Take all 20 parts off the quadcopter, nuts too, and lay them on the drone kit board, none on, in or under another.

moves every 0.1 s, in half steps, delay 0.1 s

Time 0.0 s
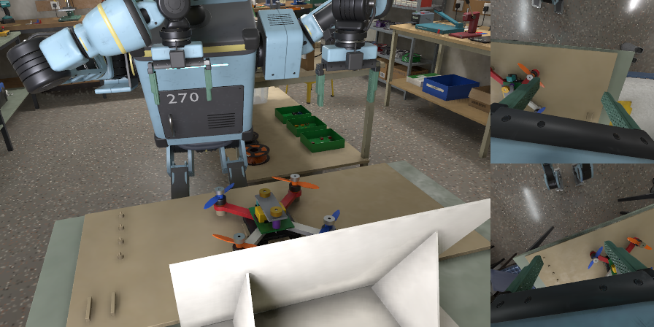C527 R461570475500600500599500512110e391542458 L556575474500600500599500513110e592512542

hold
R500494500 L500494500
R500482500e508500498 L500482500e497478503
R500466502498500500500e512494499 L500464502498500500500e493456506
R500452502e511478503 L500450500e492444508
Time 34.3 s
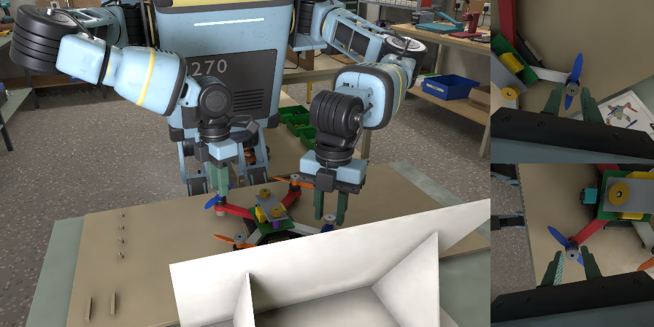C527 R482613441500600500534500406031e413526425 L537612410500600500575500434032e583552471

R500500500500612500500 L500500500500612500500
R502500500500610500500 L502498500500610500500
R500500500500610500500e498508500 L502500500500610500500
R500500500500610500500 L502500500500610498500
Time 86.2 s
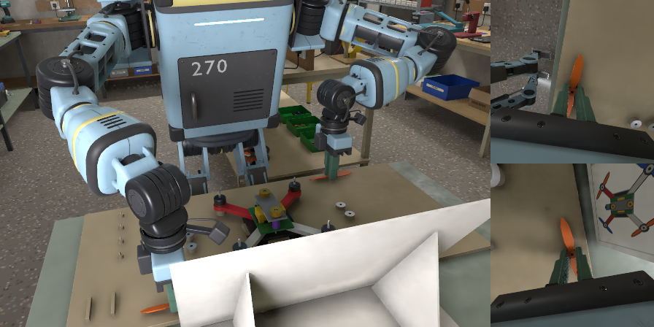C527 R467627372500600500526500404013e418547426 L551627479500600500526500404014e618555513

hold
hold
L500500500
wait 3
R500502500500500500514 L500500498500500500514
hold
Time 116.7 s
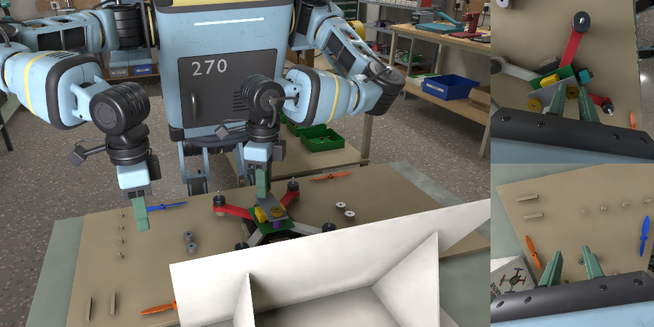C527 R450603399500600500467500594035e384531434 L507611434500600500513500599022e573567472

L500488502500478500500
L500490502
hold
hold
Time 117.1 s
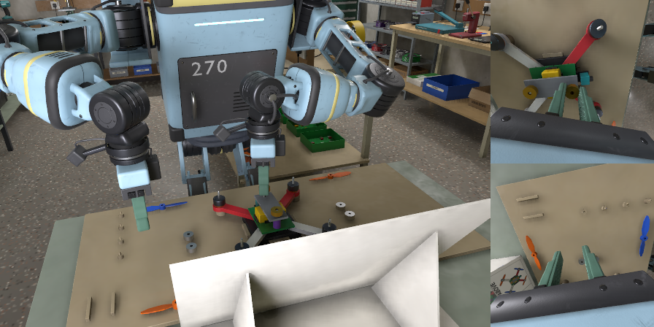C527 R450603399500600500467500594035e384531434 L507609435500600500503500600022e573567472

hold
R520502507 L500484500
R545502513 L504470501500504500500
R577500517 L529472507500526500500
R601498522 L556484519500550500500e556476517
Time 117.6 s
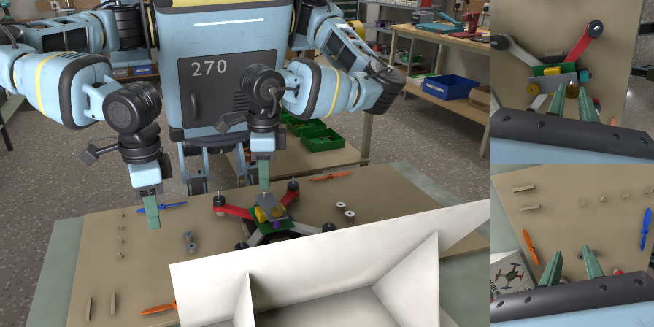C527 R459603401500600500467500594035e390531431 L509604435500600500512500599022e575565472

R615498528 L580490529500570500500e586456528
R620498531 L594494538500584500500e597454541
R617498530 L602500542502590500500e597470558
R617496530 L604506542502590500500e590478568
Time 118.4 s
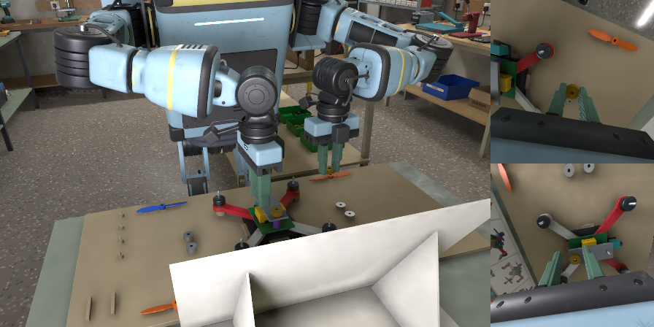C527 R508602415499600500467499594035e433533425 L546611451500600500595501530022e609556496

R524502506 L503582505
R506500500 L500562502
L502540501
L503524503
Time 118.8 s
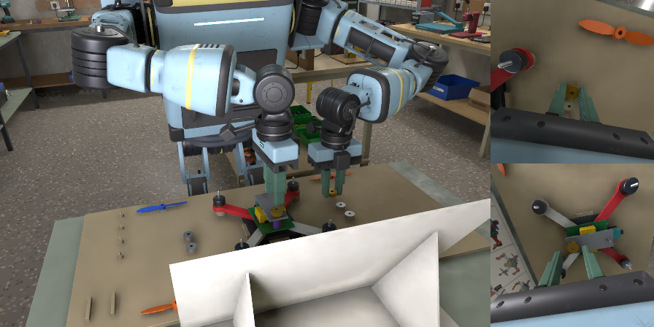C527 R511602416500600500467500594035e436533426 L547626452500600500596500527022e608562499

L502512501
R500500500
hold
hold
R502510500 L500500500500500500514
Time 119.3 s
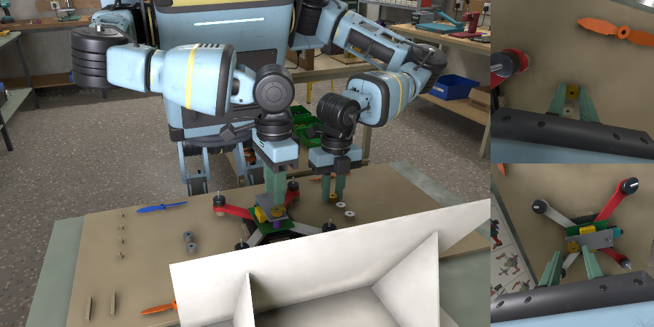C527 R511602416500600500467500594035e436533426 L547627452500600500596500527022e608563499

R504522499 L500500498500500500512
R504534501500502500500
R503540503 L500498500
R500536502 L500484500
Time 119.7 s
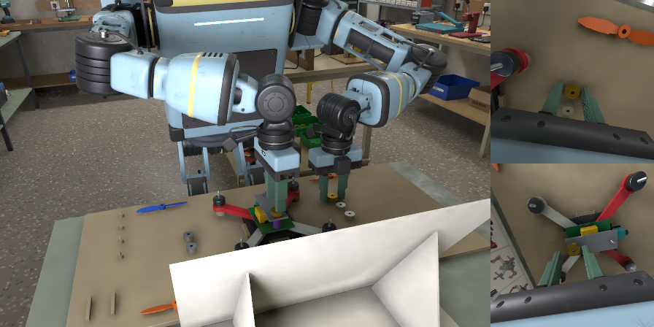C527 R512609416500600501468500595035e437537426 L547626452500600500596500527034e608563499

R500524500498498500477 L500468500
R501510498498488500500 L500442498
R502504500500472500500 L503422495500500500520
R501502498500440500500e502494500 L519420487
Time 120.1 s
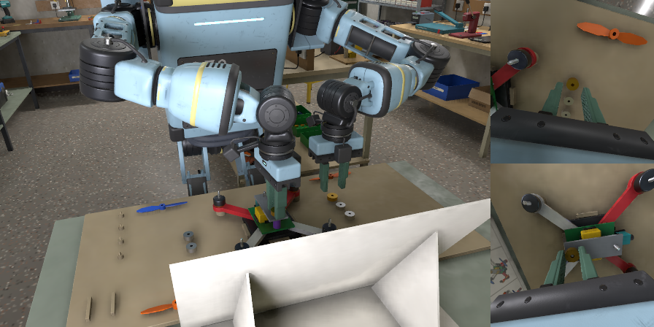C527 R512612416500600500458500591023e438539426 L548614451500600500596500527041e609558498

R501502498500408500500 L540430477
R501502498500392500500 L558452462
R501502498500388500500 L567474454
R501502498500388500500 L554488461
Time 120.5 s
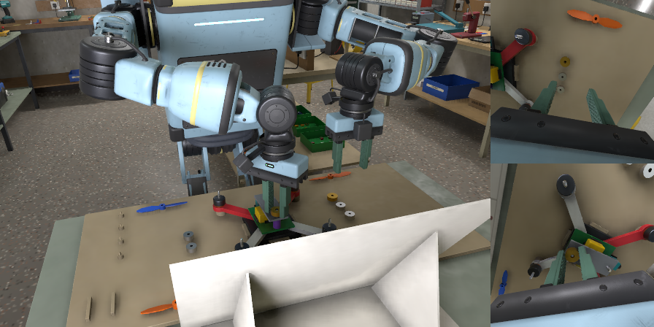C527 R512612416500600500407500538023e438538426 L559603444500600500596500527054e613552500

R500502498500388500500 L537494476
R500502500502388500500 L520498489
R500502500502388500500 L507500496500498498500
R500502498500388500500e502494500
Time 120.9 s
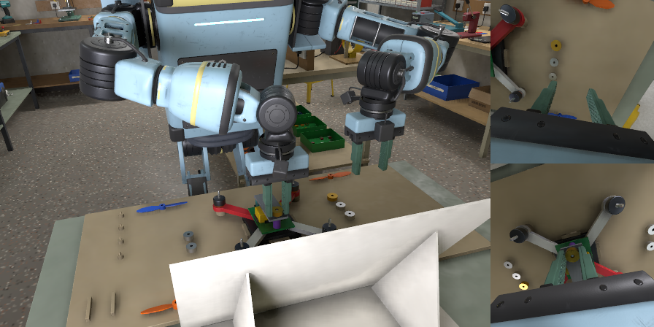C527 R512612416500600500410500456023e438538426 L564603441500600500596500528054e613551500

R500502498500388500500
R500502498500390500500
R500500498500390500500
R500500498500388500500
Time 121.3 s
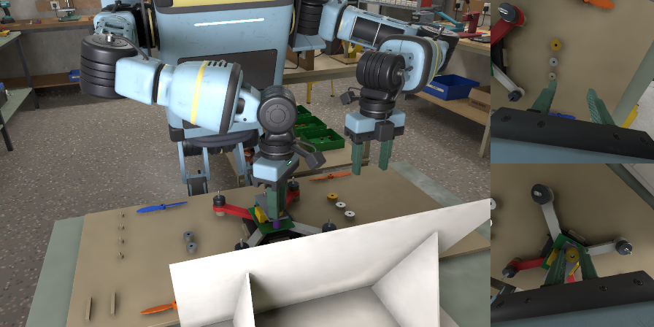C527 R513612416500600500472500404023e439538426 L564603441500600500596500528054e613551500

R500500498500388500500
R499500496500390500500
R497502497500390500500
R499502496500388500500
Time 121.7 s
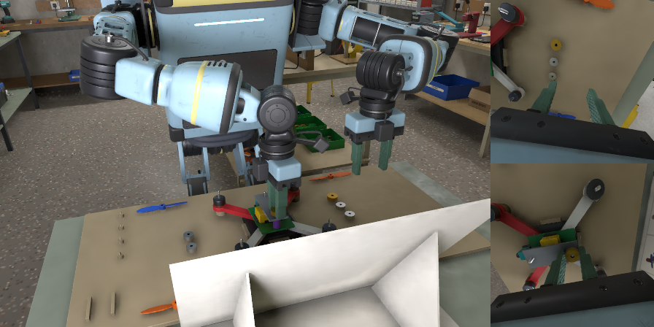C527 R513612417500600500553500415023e438538426 L564602441500600500596500528054e613551500

R499502494500388500500e500494500
R497502495500388500500
R497502495500390500500
R499502494500390500500
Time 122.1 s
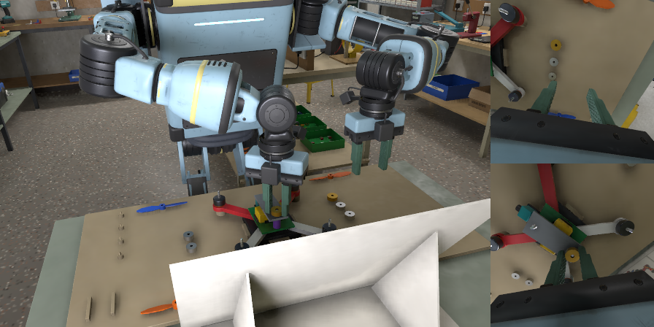C527 R513611417500600500599500483023e438537426 L564602441500600500596500528054e613551500

R499502494500390500500
R499502494498388500500
R500502494498388500500
R500502494500388500500
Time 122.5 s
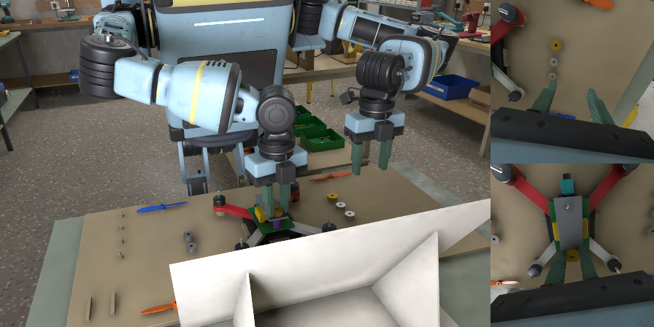C527 R512611417500600500579500562023e438538426 L564602441501600500596500528054e613551500

R500502494500398500515
R501502496498448499510
R501502498498506500500e502492501
R500500500498558500500 L500500500
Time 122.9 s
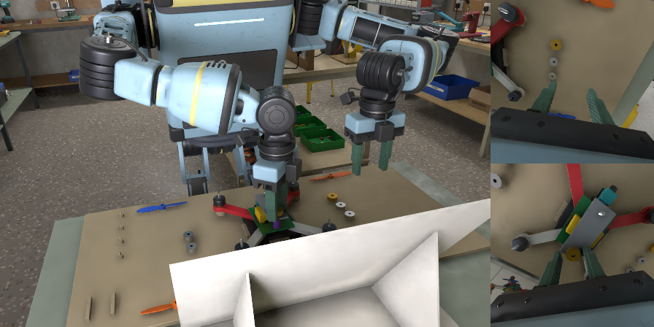C527 R512612416500600500549500587033e439538426 L564603441500600500596500528054e613551500

R500498500500592500500
R499500502500608500500
R500498500500610500500
R502500500500610500500
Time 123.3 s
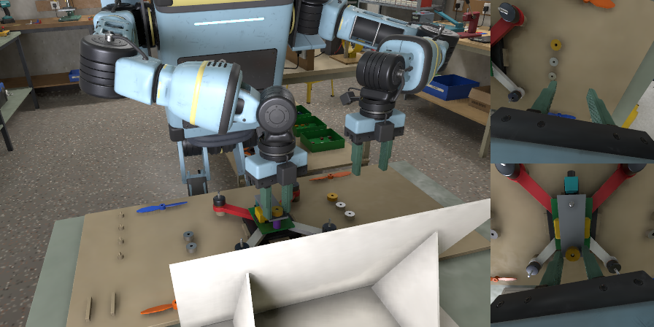C527 R512612416500600500596500529033e438537426 L564603441500600500596500528054e613551500

R500502500500610500500
R500500500500610500500e500496500
R500500500500612500500
R500500500500612500500
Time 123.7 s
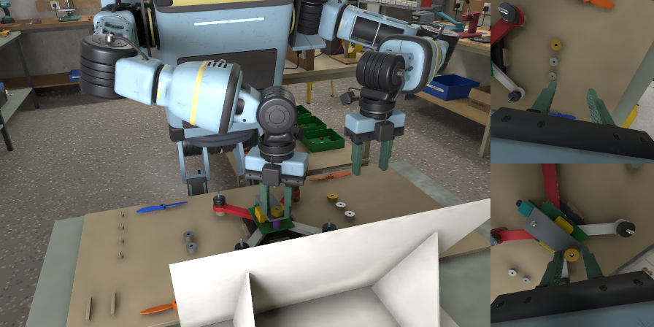C527 R513612416500600500586500448033e439537426 L564603441500600500596500528054e613551500

R500500500500610500500
R500500498498610500500
R500500500498610500500
R500500502500610500500e502496500
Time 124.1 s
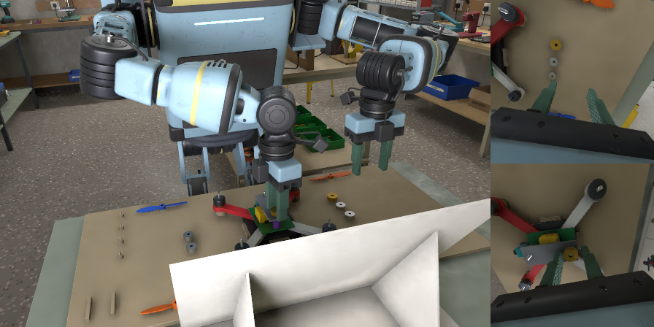C527 R512612416499600500519500402033e439538426 L564603441500600500596500528054e613551500

R500500500500610500500
R500500500500610500500
R500500500500610498500
R498500500500610500500
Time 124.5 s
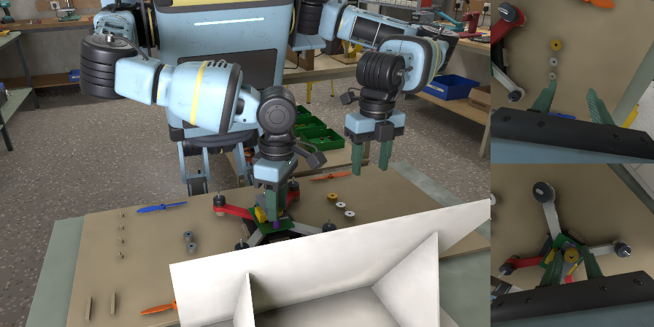C527 R512612416500600500439500420033e438538426 L564603441500600500596500528054e613551500

R498500500500610500500
R500500500500610500500
R502500500500610500500e504494499
R500500500500610500500
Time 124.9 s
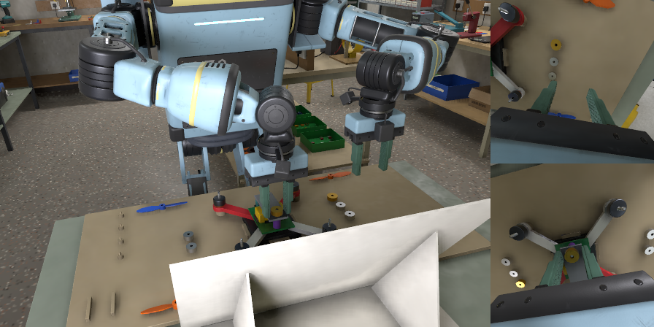C527 R512612416500600500400500492033e438538426 L564603441500600500596500528054e613551500

R500498500500610500500
R500498500500610500500
R500502500500610502500
R500502500500610502500
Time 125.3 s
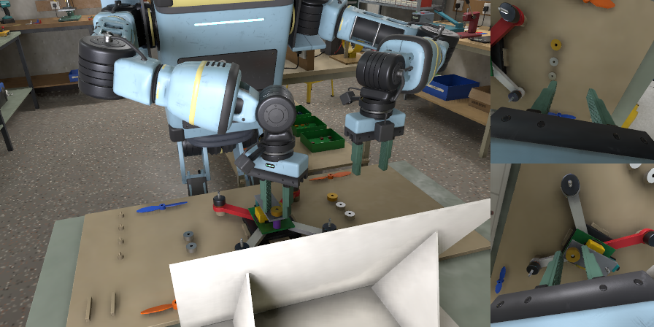C527 R512612416500600500427500568033e438538426 L564603441500600500596500528054e613551500

R500502500500602500500
R500500500500564500500
hold
R500500502500504500500
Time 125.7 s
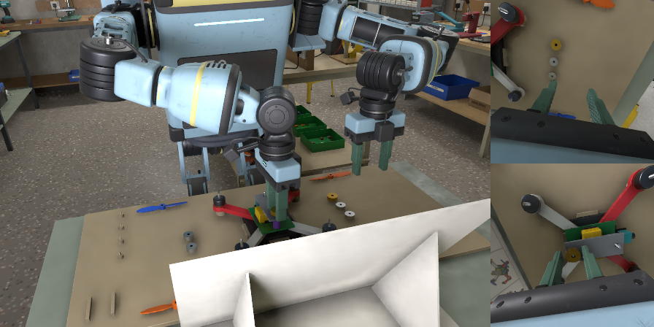C527 R512612416500600500468500595033e438539426 L564603441500600500596500528054e613551500

hold
hold
R500500500500488500479
R500500500500470500500
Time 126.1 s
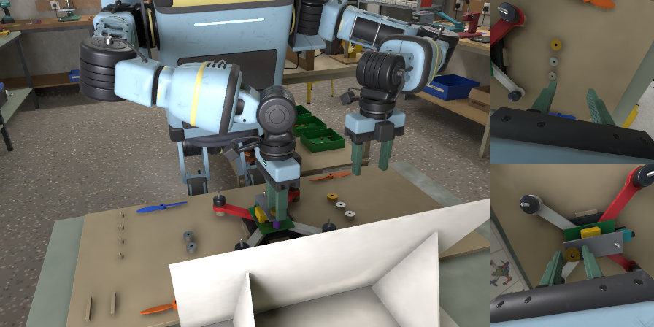C527 R512612416500600500465500594033e438539426 L564603441500600500596500528054e613551500

R500500500500436500500
R501500498500406500500
R501500498500392500500e502494501
R502500500500390500500
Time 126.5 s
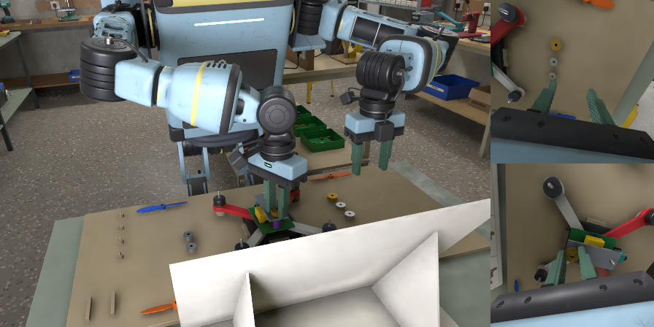C527 R512612416500600500417500555022e438538426 L564603441501600500596500528054e613551500

R501500498500390500500
R501500498500390500500
R501500496500390500500
R501500496500390500500
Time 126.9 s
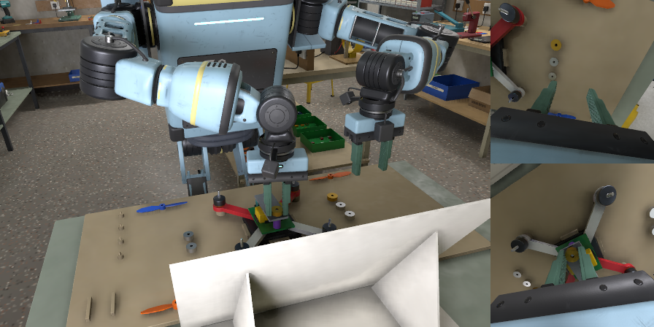C527 R512612416500600500403500475022e438538426 L564603441500600500596500528054e613551500

R499500496500390500500
R499500496500390500500
R501500498500390500500
R501500498500390500500e502492500
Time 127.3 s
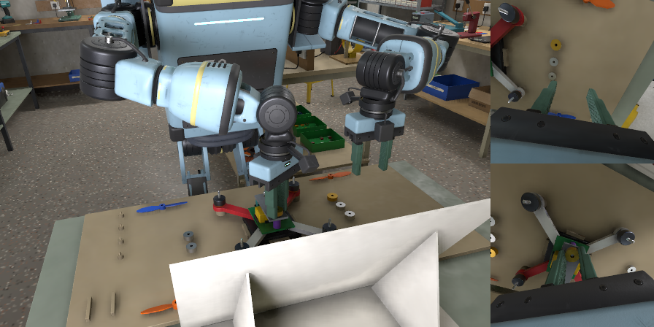C527 R512612416500600501453500412022e438538426 L564603441500600500596500528054e613551500

R501500498500390500500
R501500498500390500500
R500500498500390500500
R500500498500390500500
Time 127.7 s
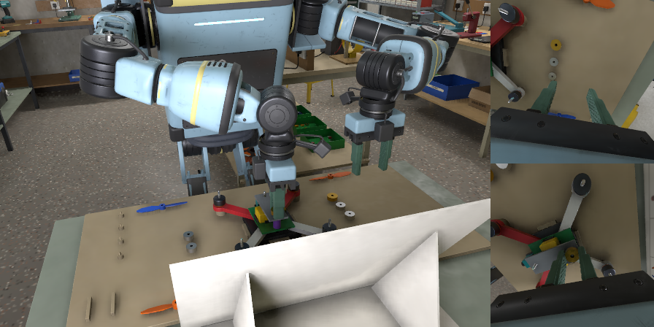C527 R512612416500600500534500406022e439538426 L564603441500600500596500528054e613551500

R501500496500388500500
R501500496500390500500
R500500498500390500500
R500500498500390500500
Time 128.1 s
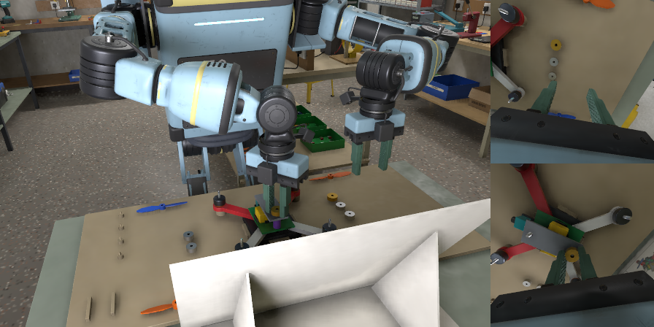C527 R513612416500600500593500462022e438538426 L564603441500600500596500528054e613551500

R500500498500388500500e502492500
R500500498500388500500
R500500498500390500500
R501500498500390500500
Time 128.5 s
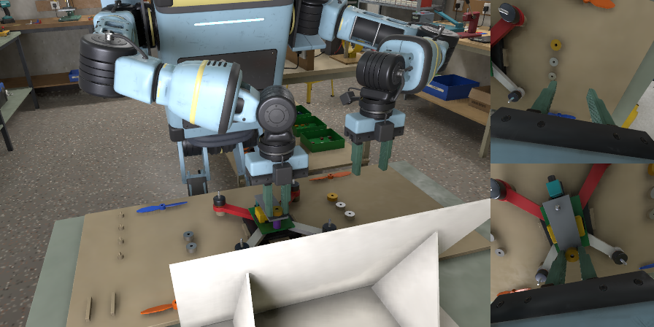C527 R513612416500600500590500544022e438537426 L564603441500600500596500528054e613551500

R501500496500390500500
R501500496500400500515
R501500496500448500512
R500500500500504500500
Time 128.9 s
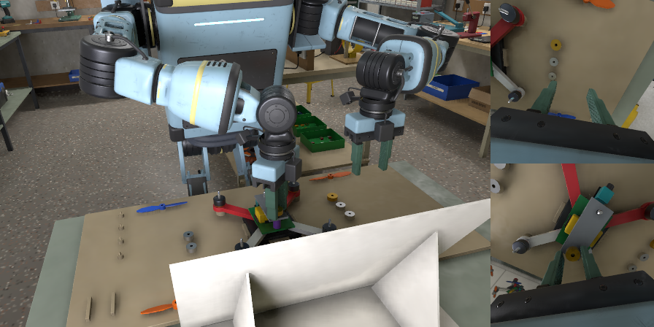C527 R513612416500600500545500590034e439538426 L564603441500600500596500528054e613551500

R500500502498558500500
R500500500498594500500
R500500500500608500500e500494500
R500498500500610500500
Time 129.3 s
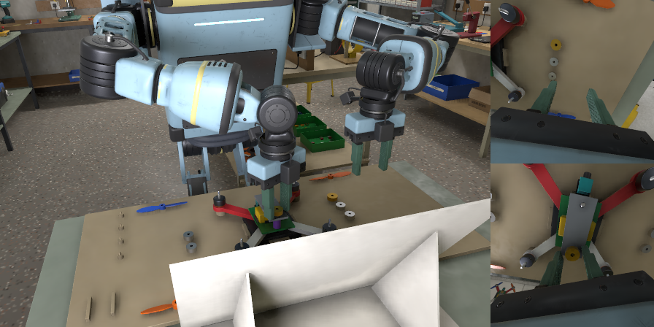C527 R513612416500600500587500548034e439537426 L564603441500600500596500528054e613551500

R500498500500610500500
R500500500500610500500
R500500500500610500500
R500500502500610498500
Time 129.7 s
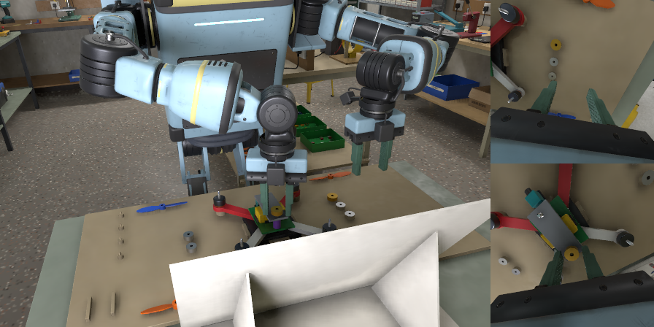C527 R513611416499600500595501468034e439537426 L564603441500600500596500528054e613551500

R500500502500612498500
R500500500500610500500
R500500500500610500500e502494501
R500500500500610500500
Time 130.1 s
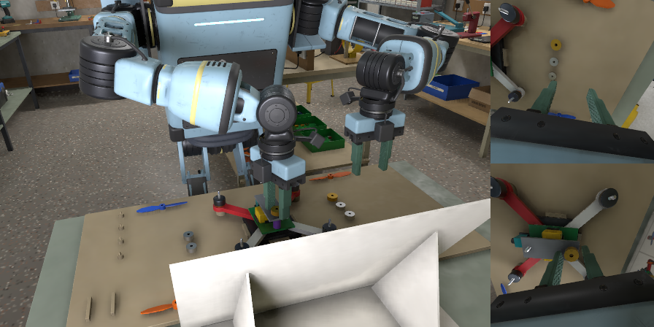C527 R513611416500600500539500408034e438537426 L564603441500600500596500528054e613551500

R500500500500610500500
R499502502500610500500
R500500500500610500500
R500500500500610500500
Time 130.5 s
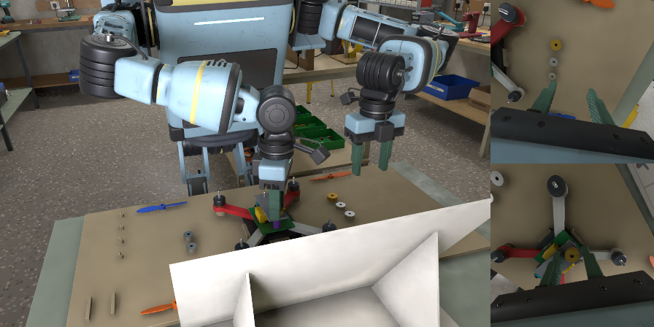C527 R512611416500600500458500409034e438538426 L564603441500600500596500528054e613550500

R500500500500612500500
R500500498500612500500e501494498
R500500500500610500500
R500498500500610500500
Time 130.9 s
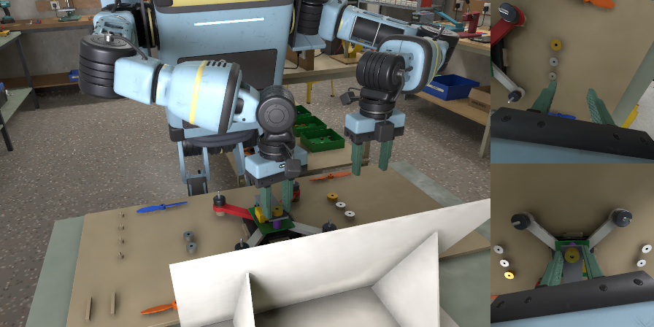C527 R512612416500600500404500471034e438537426 L564603441500600500596500528054e613551500

R500496500500610500500
R500500500500610500500
R502502500500610500500
R500502500500610500500
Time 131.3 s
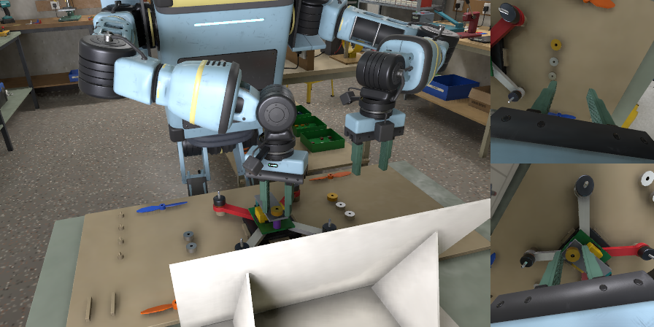C527 R513611416500600500414500552034e438538426 L564603441500600500596500528054e613551500

R500502500500610500500
R500500500500604500500
R500500500500564500500e502494501
R500500500500522500500
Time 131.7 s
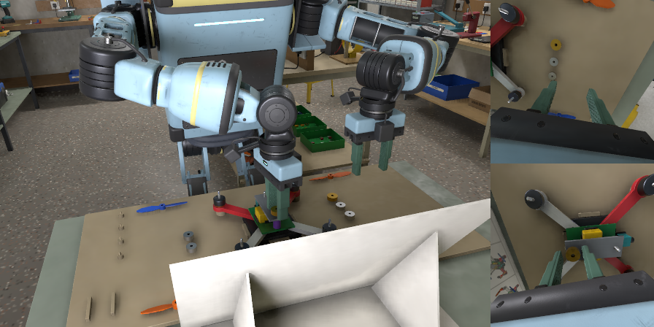C527 R513611416500600500467500594034e438538426 L564603441500600500596500528054e613551500

hold
hold
R498498500500488500479
R498498500500470500500
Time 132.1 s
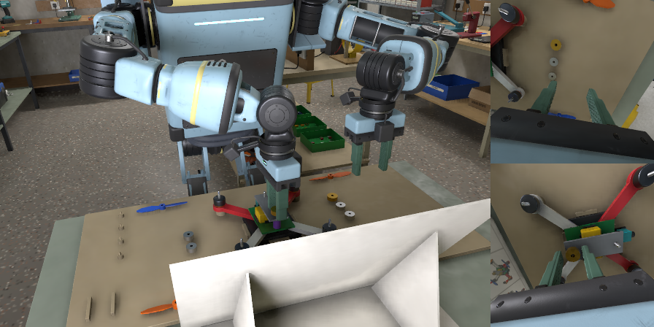C527 R512611416500600500465500594031e438537426 L564603441500600500596500528054e613551500

R498500500500438500500
R500500498500408500500
R500500498500392500500
R500500498500388500500
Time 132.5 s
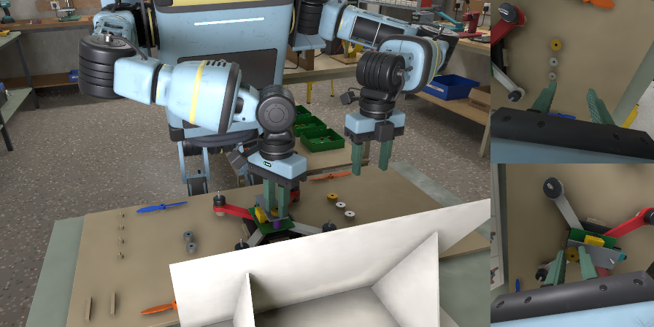C527 R512611416500600500417500556023e438538426 L564603441500600500596500528054e613551500

R498500499500390502500
R498500499500390500500
R498500499500390500500
R499500496500390500500
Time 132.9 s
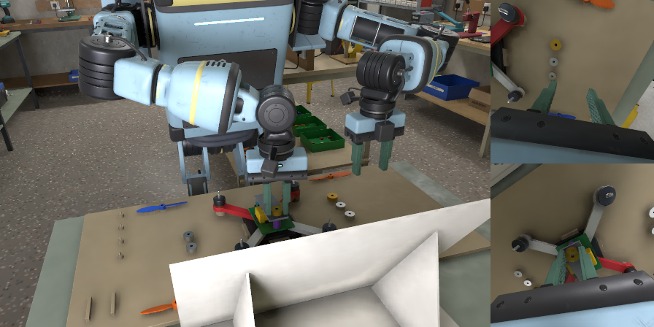C527 R512611416500600500403500476023e438538426 L564603441500600500596500528054e613551500

R497500497500390500500
R497500497500390500500e502492500
R497502497500388500500
R497502497498388500500
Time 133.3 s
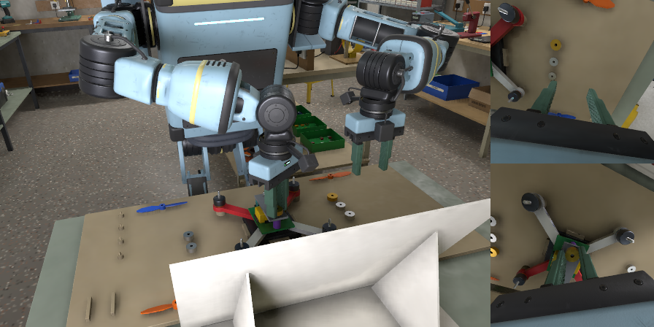C527 R512611416500600501453501411023e438537426 L564603441500600500596500528054e613551500

R497502497500390500500
R497500497500390500500
R497500497500390500500
R497500497500390500500
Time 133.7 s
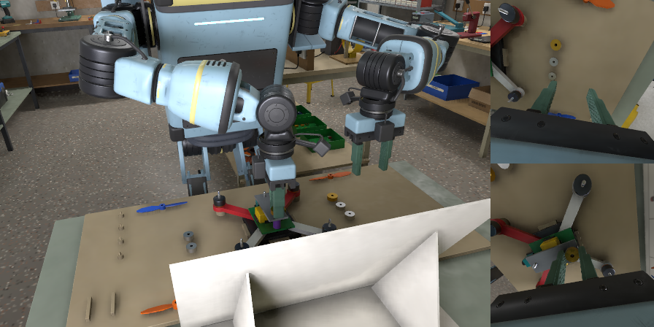C527 R512611416500600501535501406023e438538426 L564603441500600500596500528054e613551500

R499500496498390500500
R499502496498390500500
R499502494500390500500
R497502495500390500500e498494499
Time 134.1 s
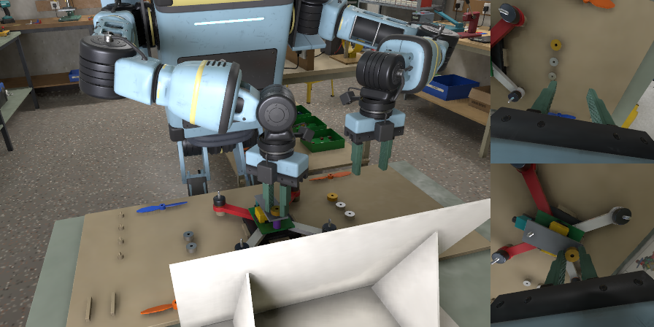C527 R512611416500600500593500463023e438538426 L564603441500600500596500528054e613551500

R497502497500390500500
R498502499500390500500
R498502499500390500500
R498502499500390500500
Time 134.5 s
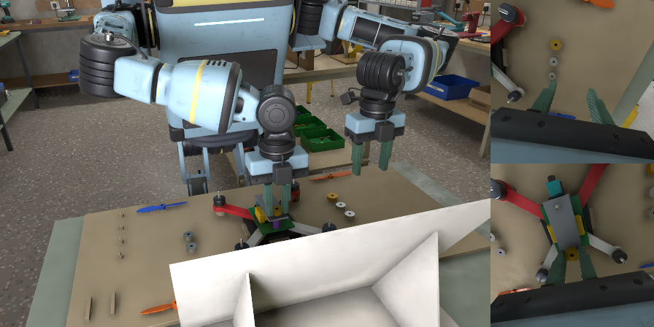C527 R513611416500600500590500544022e438537426 L564603441500600500596500528054e613551500

R498502499500390500500
R498502499500398500515
R498502499500446500512
R498502500500506500500
